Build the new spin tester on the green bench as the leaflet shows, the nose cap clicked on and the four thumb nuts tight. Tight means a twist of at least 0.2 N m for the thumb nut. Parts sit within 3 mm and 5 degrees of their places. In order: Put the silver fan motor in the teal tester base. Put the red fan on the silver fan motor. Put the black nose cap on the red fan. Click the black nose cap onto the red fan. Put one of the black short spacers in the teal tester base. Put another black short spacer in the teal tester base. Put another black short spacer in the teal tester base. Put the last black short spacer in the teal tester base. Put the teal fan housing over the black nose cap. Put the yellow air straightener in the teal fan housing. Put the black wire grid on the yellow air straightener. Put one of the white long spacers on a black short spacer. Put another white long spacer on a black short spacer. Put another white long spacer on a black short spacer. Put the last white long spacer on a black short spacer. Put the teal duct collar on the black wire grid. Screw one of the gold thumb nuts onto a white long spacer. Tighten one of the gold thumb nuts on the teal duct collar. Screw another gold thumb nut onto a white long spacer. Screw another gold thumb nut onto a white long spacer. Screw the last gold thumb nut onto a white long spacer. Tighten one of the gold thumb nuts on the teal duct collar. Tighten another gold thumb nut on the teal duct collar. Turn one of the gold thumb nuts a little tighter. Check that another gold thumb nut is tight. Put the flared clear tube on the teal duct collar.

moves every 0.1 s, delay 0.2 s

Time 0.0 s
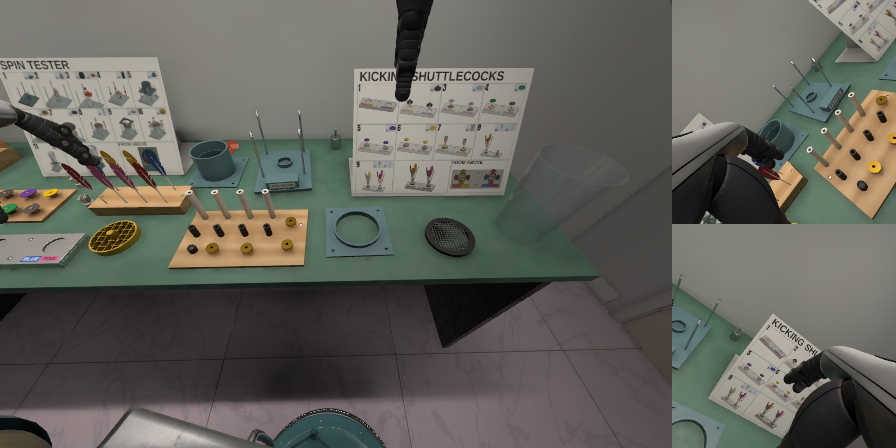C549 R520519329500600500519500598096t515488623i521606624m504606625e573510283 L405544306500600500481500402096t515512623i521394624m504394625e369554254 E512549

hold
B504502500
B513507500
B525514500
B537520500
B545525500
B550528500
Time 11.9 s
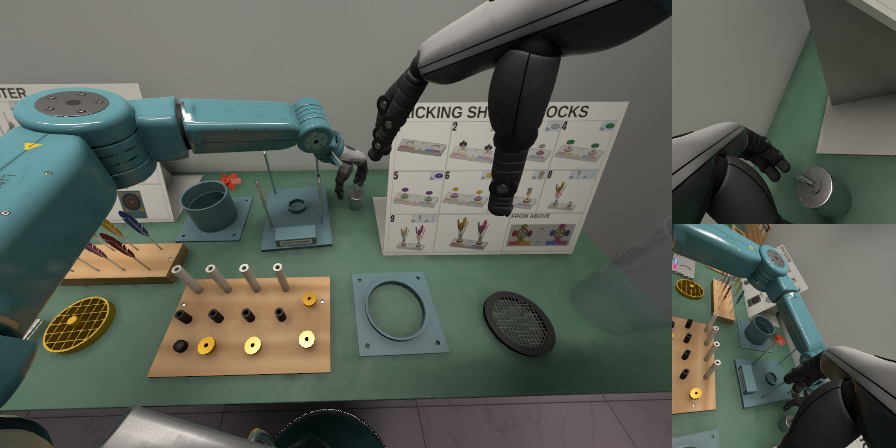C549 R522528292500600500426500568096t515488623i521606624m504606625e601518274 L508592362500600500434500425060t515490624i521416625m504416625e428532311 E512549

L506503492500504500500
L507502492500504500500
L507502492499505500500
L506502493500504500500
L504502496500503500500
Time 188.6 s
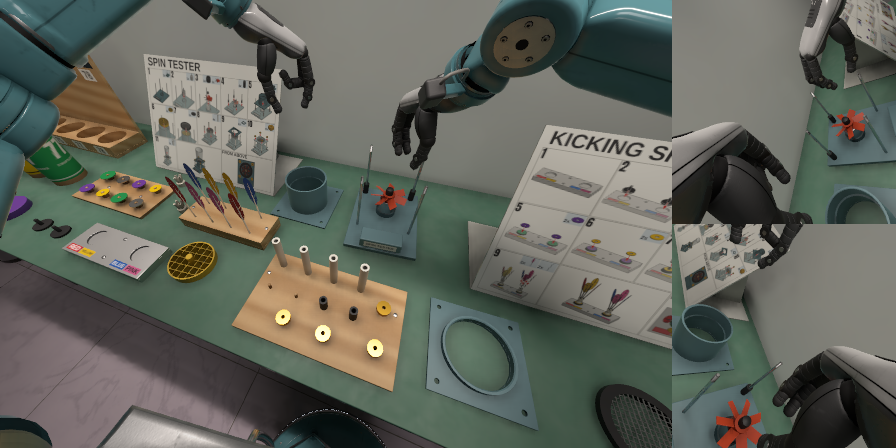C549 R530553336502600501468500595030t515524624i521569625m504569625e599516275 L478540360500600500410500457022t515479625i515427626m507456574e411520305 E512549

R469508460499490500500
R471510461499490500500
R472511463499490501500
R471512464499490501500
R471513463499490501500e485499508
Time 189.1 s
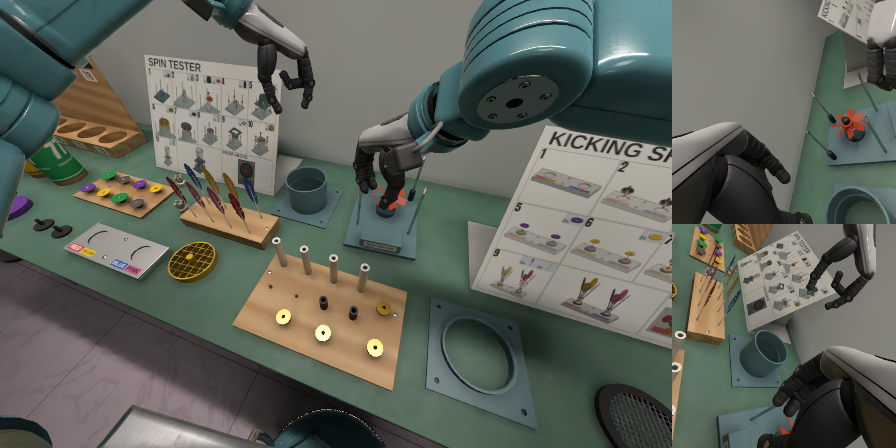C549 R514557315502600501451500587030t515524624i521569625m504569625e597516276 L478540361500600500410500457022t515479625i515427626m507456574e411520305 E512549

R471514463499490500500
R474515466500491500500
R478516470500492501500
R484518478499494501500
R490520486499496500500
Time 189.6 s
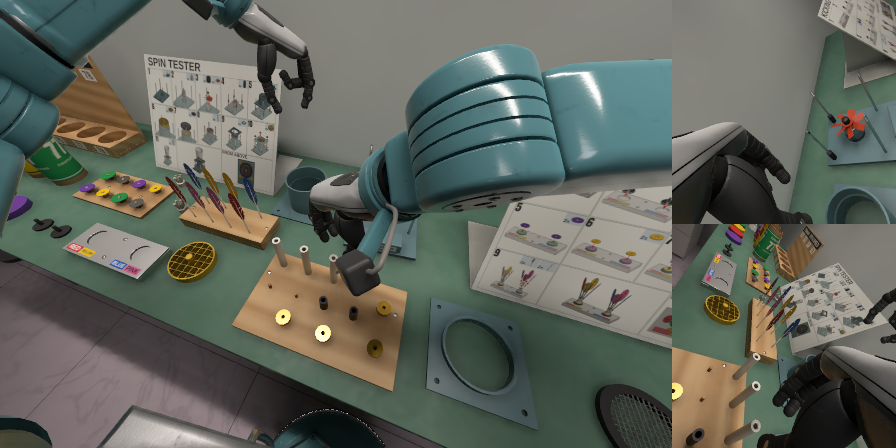C549 R499564295501600501436500577030t515524624i521569625m504569625e588516280 L478540360499600500410500457022t515479625i515427626m507456574e411520305 E512549

R494523493
R497525496
R499526498
R501526500
R501522500e500512501
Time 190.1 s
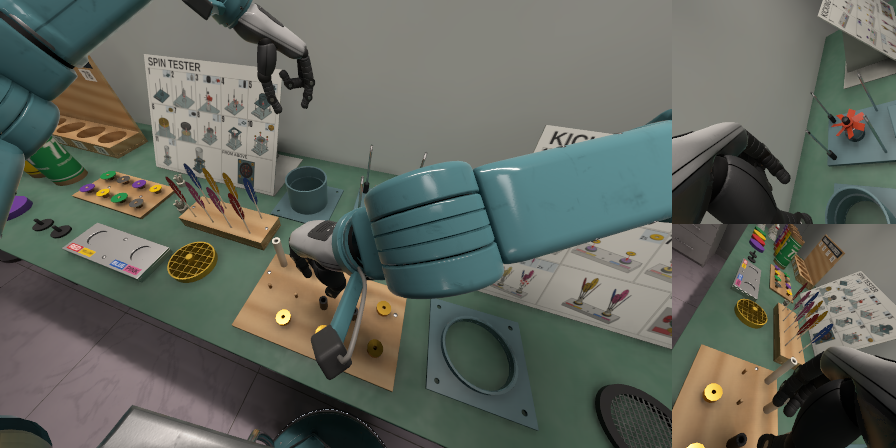C549 R494575288501600500432500573031t515524624i521569625m504569625e583522284 L478540360499600500410500457022t515479625i515427626m507456574e411520305 E512549

R500516500
R499508500
R500503500
hold
hold
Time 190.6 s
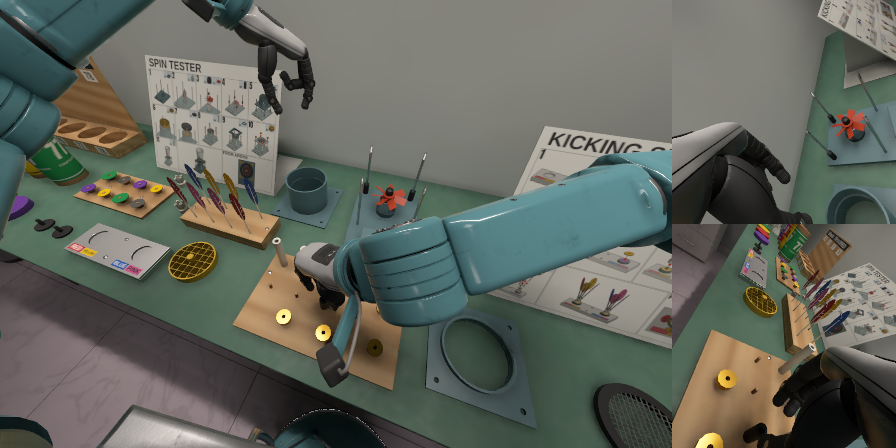C549 R494585288500600500432500573031t515524624i521569625m504569625e583529285 L478540361499600500410500457022t515479625i515427626m507456574e411520305 E512549

hold
R500501500
hold
R500501500
hold
hold
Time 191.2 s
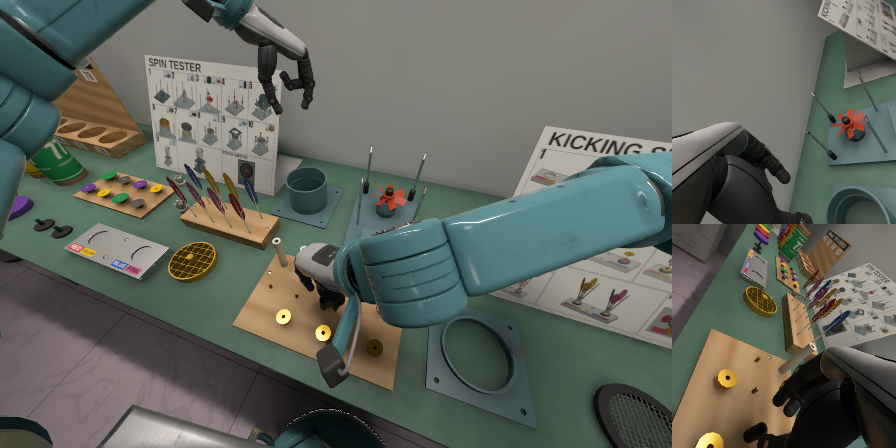C549 R494586288500600500432500573031t515524624i521569625m504569625e583529285 L478540361499600500410500457022t515479625i515427626m507456574e411520305 E512549

Rt500504500i500496500m500495500
hold
Ri500496500m500495499
Rt500503501i500496500m500495500
Rt500503500i500496500m500495500
Rt500504500i500496500m500495500
Rt500505500i500495500m500495500
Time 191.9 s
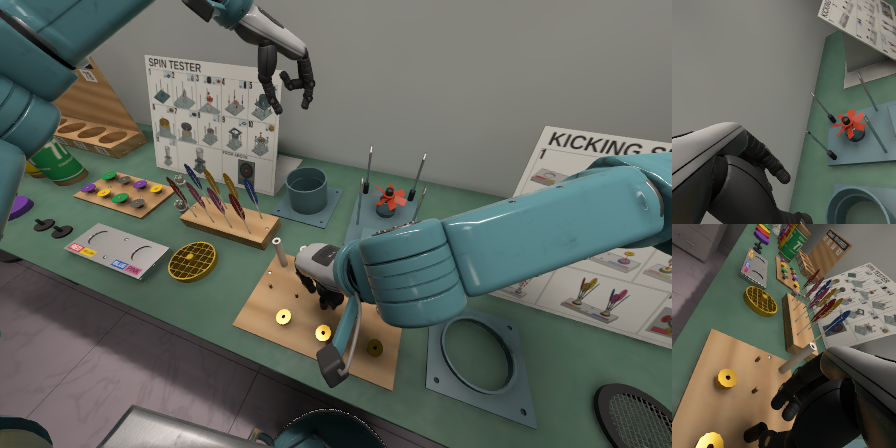C549 R494586288500600500432500573021t515528624i521564625m504563625e583529285 L478540361499600500410500457022t515479625i515427626m507456574e411520305 E512549

Ri500495500m500495500
Rt500504500i500495500m500495500
Rt500505500i500495500m500495500
Rt500505500i500495500m500495500
Rt500505500i500495500
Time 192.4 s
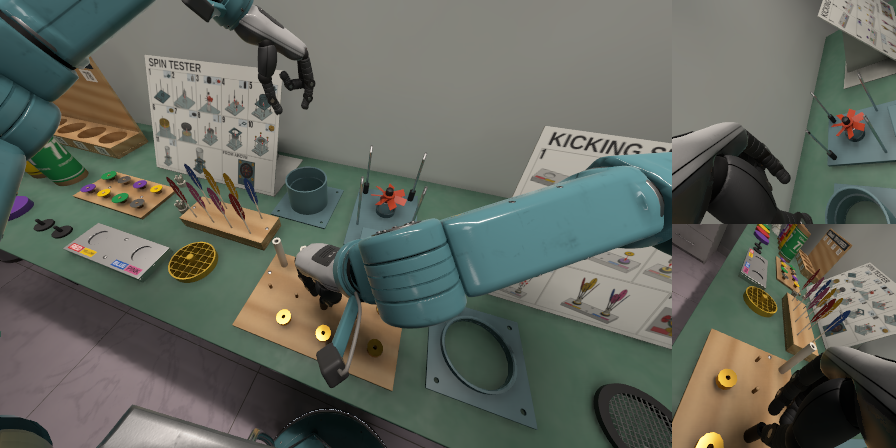C549 R494586288500600500432500573007t516534624i521557625m504555625e583529285 L478540361499600500410500457022t515479625i515427626m507456574e411520305 E512549

Rt500505500
Rt499505500
Rt500504499i499496499m500499500
Rt500507498i499494498m500498499
Rt501506498
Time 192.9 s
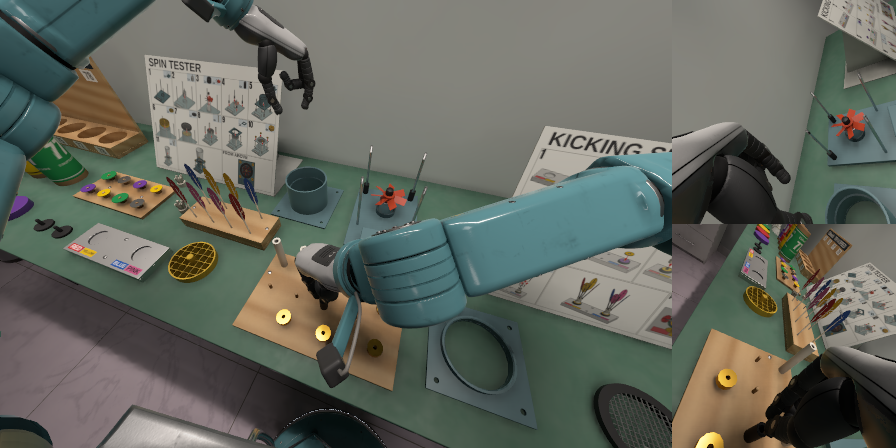C549 R494586288500600500432500573000t515540625i522552626m504550625e583529285 L478540361499600500410500457022t515479625i515427626m507456574e411520305 E512549

hold
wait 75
R500501500500497500500
R500501500500494500500t501502499i500499499m500502500
R500501500500491500500t500493500i500508501m500510501
R500502500500489500500t500485500i500511500m500517501
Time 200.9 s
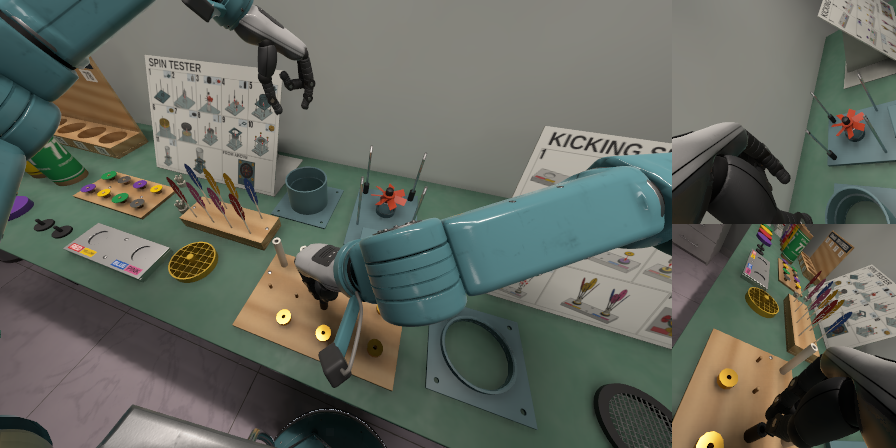C549 R494586288500600500429500571000t515542624i521551626m504549625e583529285 L478540361500600500410500457022t515479625i515427626m507456574e411520305 E512549

R500503500500488500500t500484500i500517500m501514500
R500503500500487500500m501511500
R500502500500488501500m500505500
R500501500500489501500i500502500
R500501500500492500500
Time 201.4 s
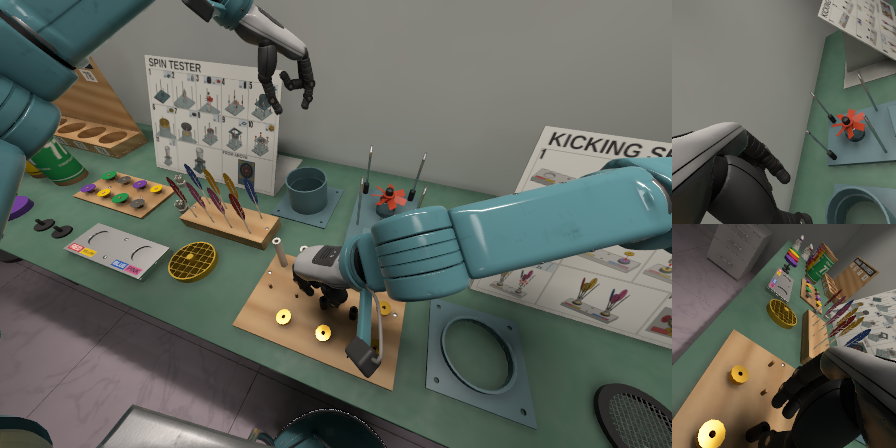C549 R494587288501600500417500556026t515526624i521567626m504567625e587530284 L478540361500600500410500457022t515479625i515427626m507456574e411520305 E512549

R500501500500494500500
hold
hold
hold
R500506500e499500501
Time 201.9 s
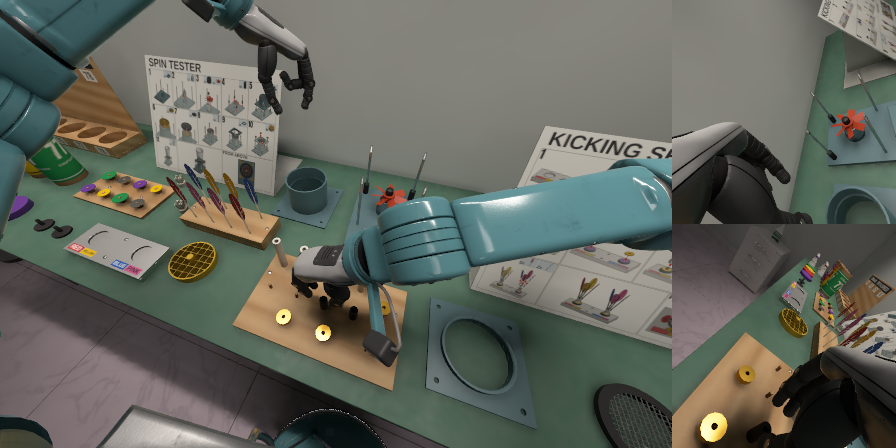C549 R494587288500600500411500545030t515524624i521569626m504569626e588530283 L478540361499600500410500457022t515479625i515427626m507456574e411520305 E512549

R501511499500500499500
R501512500
R500510500
R500510500
R500509500
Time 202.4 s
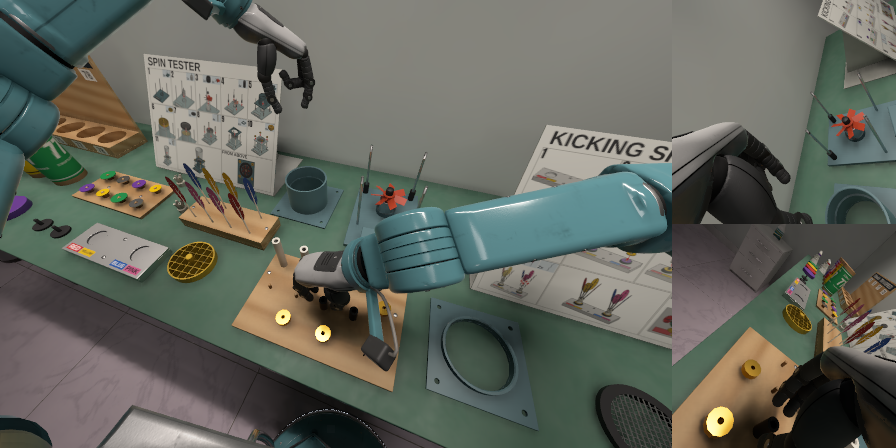C549 R494591288501600500411500545030t515524624i521569626m504569626e588531283 L478540360500600500410500457022t515479625i515427626m507456574e411520304 E512549

R500505500
hold
hold
Rt500505500i500494500m500494500
hold
Rt500505500i500494500m500494500
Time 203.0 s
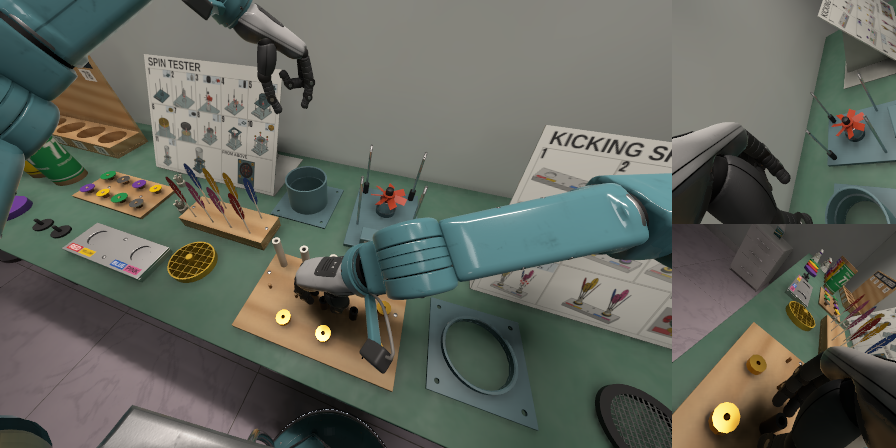C549 R494594288501600500411500545029t515525624i521569626m504569626e588534283 L478540360499600500410500457022t515479625i515427626m507456574e411520305 E512549

Rt500504500i500494500m500494500
Rt500504500i500494500m500494500
Rt500504500i500493499m500494499
Rt500504500i500493499m500494499
Rt500504500i500494500m500499500
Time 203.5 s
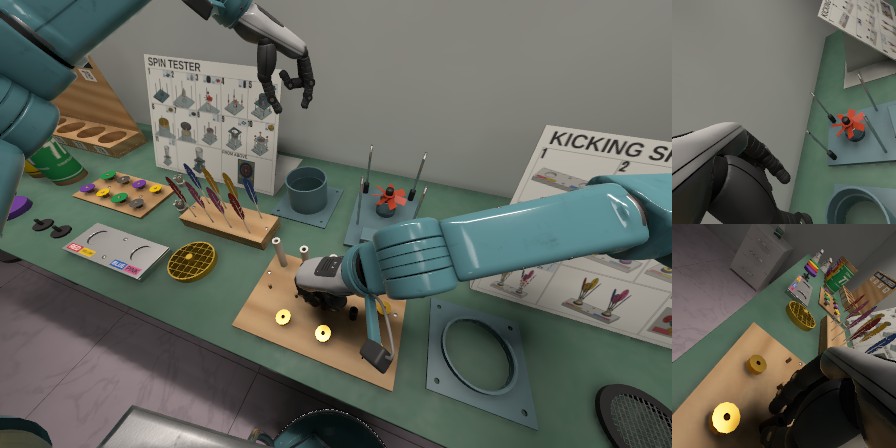C549 R494594288501600500411500545012t515532624i521559626m504558626e588534283 L478540360499600500410500457022t515479625i515427626m507456574e411520305 E512549

Rt500502499i499499499
Rt501506498i499497498m500498499
Rt501505498i499498498
Rt501506499i500496499m500496499
Rt500505499
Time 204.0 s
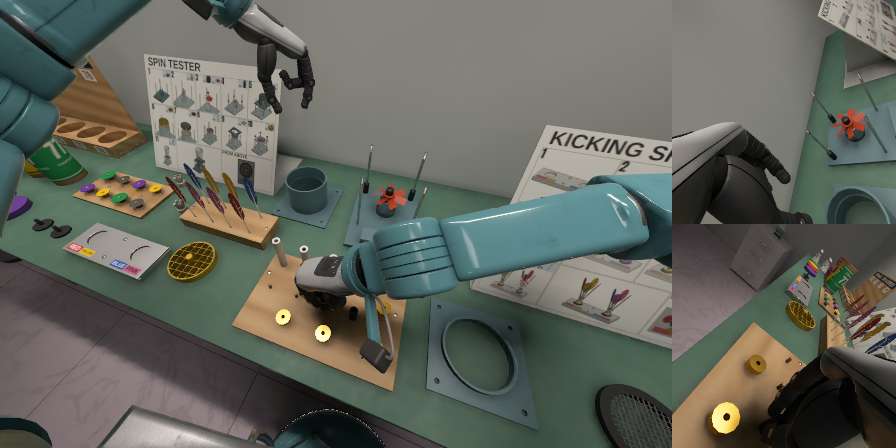C549 R494594288501600500411500545008t515534624i521556625m504557626e588534283 L478540360499600500410500457022t515479625i515427626m507456574e411520305 E512549

R500499500
R500495499
R500489499
R500485500
R500484500
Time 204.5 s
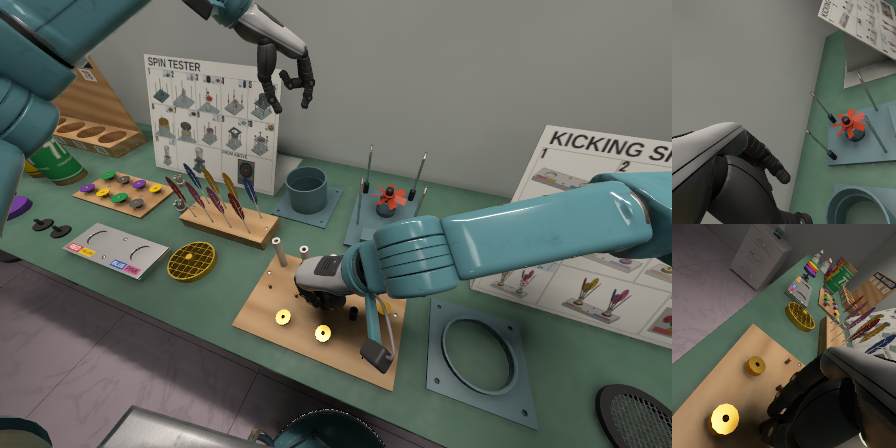C549 R494592288501600500411500545007t515534624i521555626m503556626e588533283 L478540360499600500410500457022t515479625i515427626m507456574e411520304 E512549

R500479500
R500473501
R500466501e502475495
R501462502
R503462509500501500500
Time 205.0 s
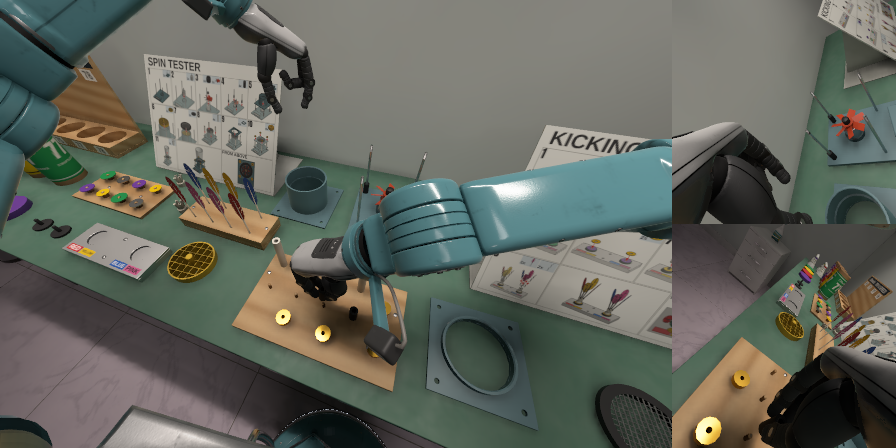C549 R494581288501600500411500545007t515534624i521555625m503556626e588526282 L478540361499600500410500457022t515479625i515427626m507456574e411520305 E512549

R507465519500503500500
R511467530500505500500
R514469538500507500500
R516472543500507500500
R517476545500507500500t500506498m501497498e502493497
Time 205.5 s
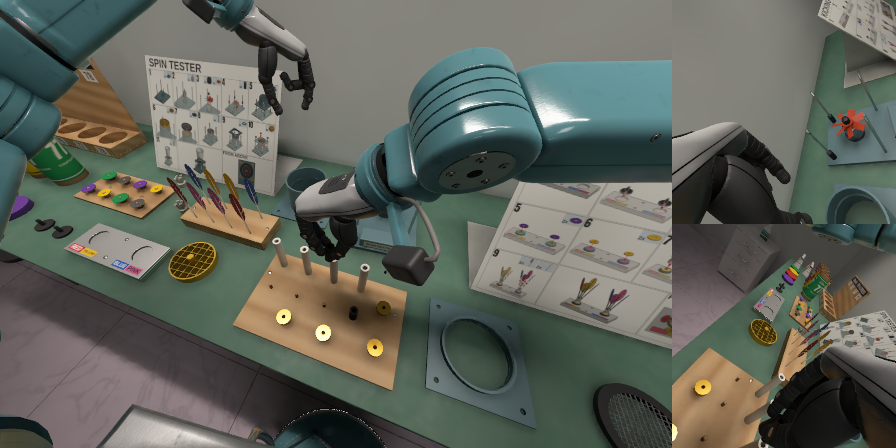C549 R498563298501600500413500549007t515534624i521555625m503556626e591516279 L478541361499600500410500457022t515479625i515427626m507456574e411520305 E512549

R516481544500507500500t500507498i499496499
R515487543500507500500t500508498i499495498m501496498
R515492542501507500500
R516497541501507500500
R514500538501507500500i500496499e494502503
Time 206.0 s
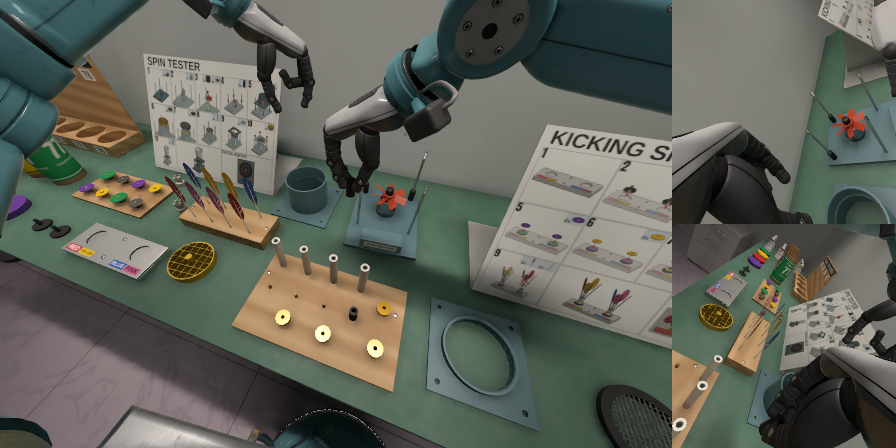C549 R506551320500600499420500560007t515534624i521555625m504556625e591514278 L478540360500600501410500457022t515479625i515427626m507456574e411519304 E512549

R511501532501505500500
R508503521501503500500
R505507512500502500500
R502509506t500506498i500497498m500496498
R500509502t500505499i500498499m500497499
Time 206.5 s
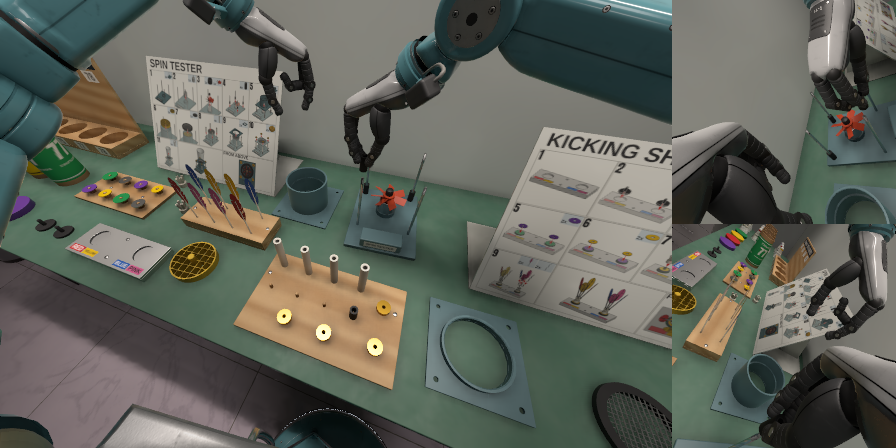C549 R512553337500600500426500567007t515534624i521555626m504556626e589517281 L478541361499600500410500457022t515479625i515427626m507456574e411520305 E512549

R500506500
R500503500
hold
hold
hold
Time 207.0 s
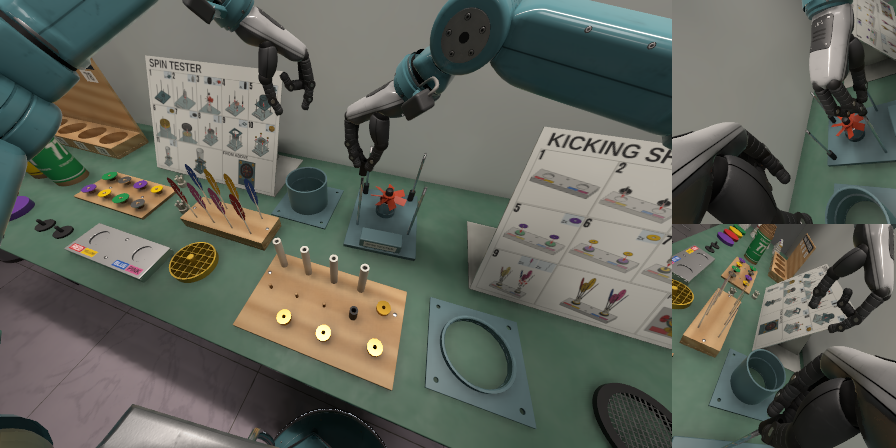C549 R512556338500600500426500567007t515534625i522555625m504556626e589519281 L478541361499600500410500457022t515479625i515427626m507456574e411520305 E512549

R500501500501500498500
R500502500501500496500
R499503500
R499503500500500498500
R500503500
R500503500
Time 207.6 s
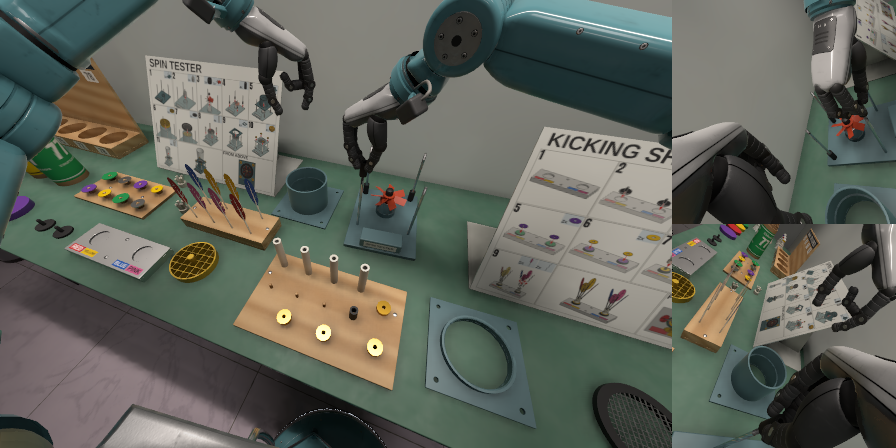C549 R512557338504600501426502567007t515534625i522555625m504557626e588518281 L478541361499600500410500457022t515479625i515427626m507456574e411520305 E512549

R500504500
R500504500
R500504500
R500505500
R501506500
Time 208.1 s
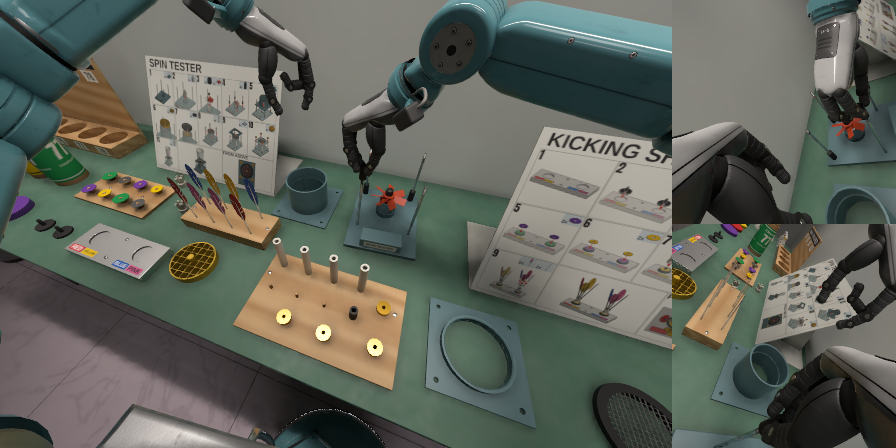C549 R512559338505600501426503567007t515534625i522555625m504557626e587519282 L478541361499600500410500457022t515479625i515427626m507456574e411520305 E512549

R501508500
R500512500
R500517500
R500521500e503507501
R500523500
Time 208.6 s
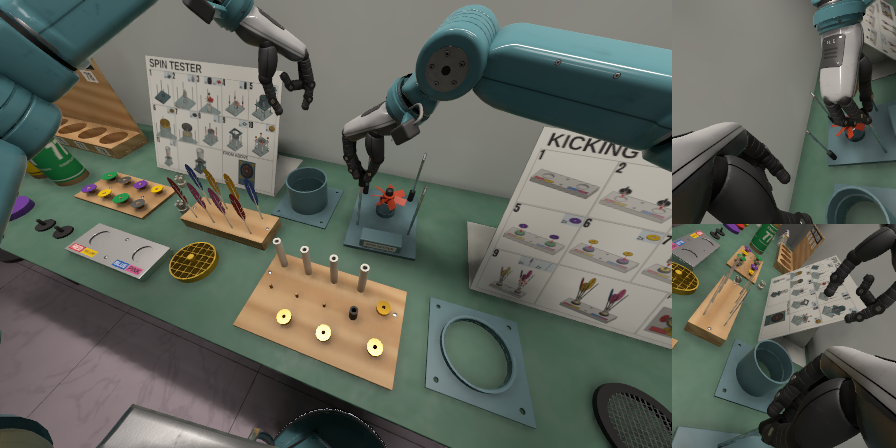C549 R512564338505600501426503567007t515534625i522555625m504557626e588521282 L478541361499600500410500457022t515479625i515427626m507456574e411520305 E512549

R500523500
R500522500
R500520500
R500516500
R500509500
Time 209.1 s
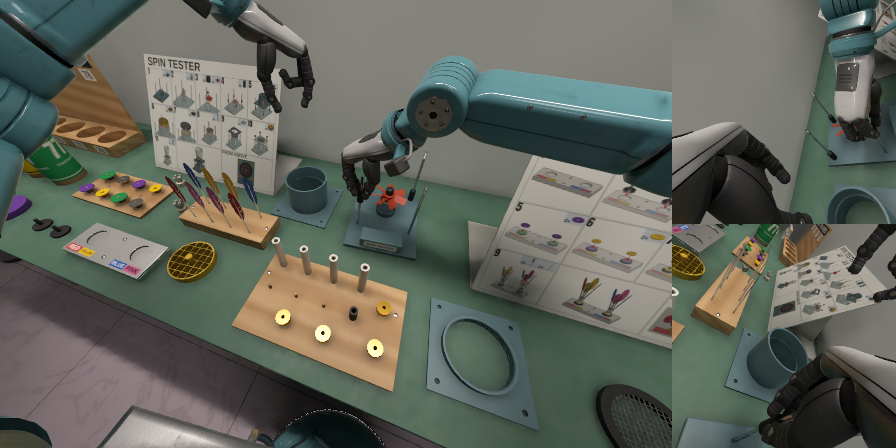C549 R512574337505600501426503568007t515534625i522555625m504557626e589525282 L478539360500600501410500457022t515479625i515427626m507456574e411519305 E512549

Rt501505498m500496497
hold
hold
hold
Rt500503500i500499500m500498500
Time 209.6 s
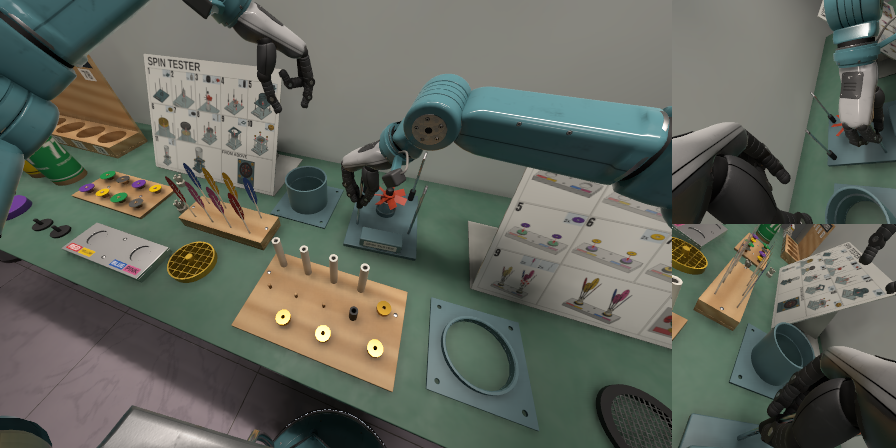C549 R512578337505600501426503567007t516534624i522555625m504556625e589527282 L478540360500600500410500457022t515479625i515427626m507456574e411519304 E512549

Rt500500501i500499500m500500501
Rt500499500i500501500m500501500
Rt500498499i500502499m500502499
Rt500498499i500503499m500502499
Rt500497500i500503500m500503500
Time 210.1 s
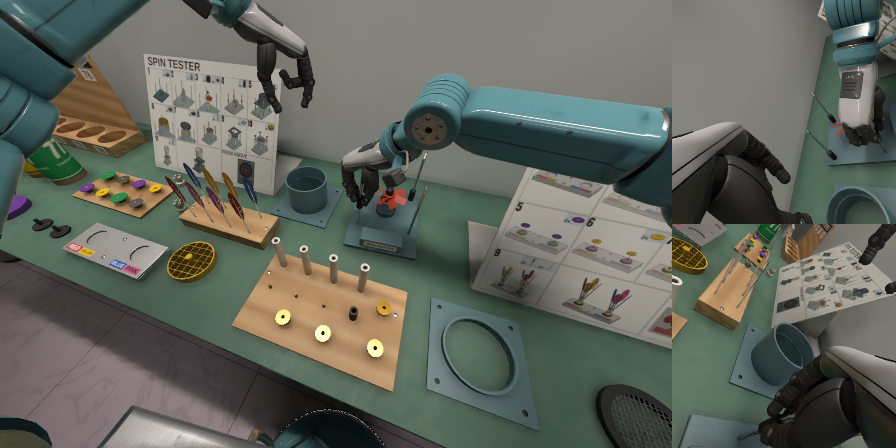C549 R512577337505600501426503567009t516533625i522556626m504557625e589527282 L478540360499600500410500457022t515479625i515427626m507456574e411519304 E512549

Rt500492500i500511500m500509500
Ri500511500m500510500
hold
hold
Ri499501500
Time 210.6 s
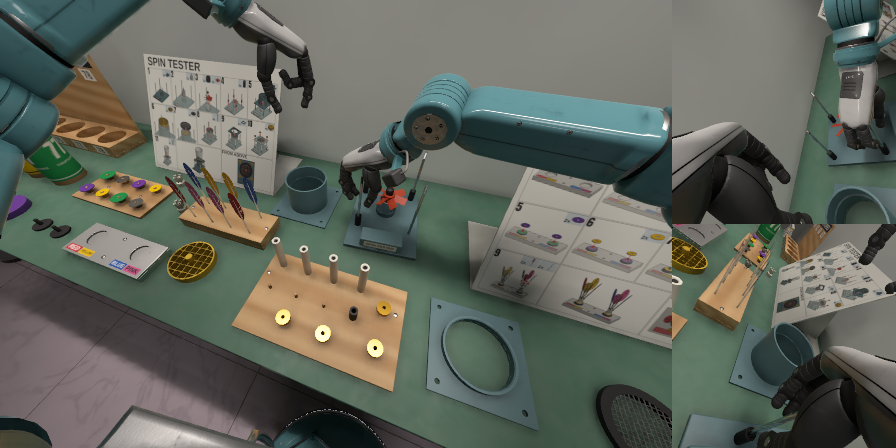C549 R512577337505600501426503567028t516525624i522568625m504567625e589527282 L478540360499600500410500457022t515479625i515427626m507456574e411519304 E512549

hold
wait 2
R501493500
R501484500
R500474500e499484498
R499467500
